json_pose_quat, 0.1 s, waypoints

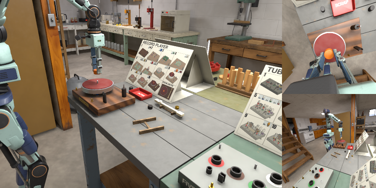R 443 -261 167, -1 1 -100, 0 -100 -1, 36. Base. Camera -22 -1247 487, 56 72 -40, 79 -61 0
{"arm": {"position": [0.443, -0.261, 0.167], "rotation": [0.004, -1.000, -0.001, 0.005], "gripper": 0.036}, "base": [0.000, 0.000, 0.000]}

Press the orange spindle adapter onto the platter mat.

{"arm": {"position": [0.440, -0.263, 0.133], "rotation": [0.004, -1.000, -0.001, 0.004], "gripper": 0.027}}
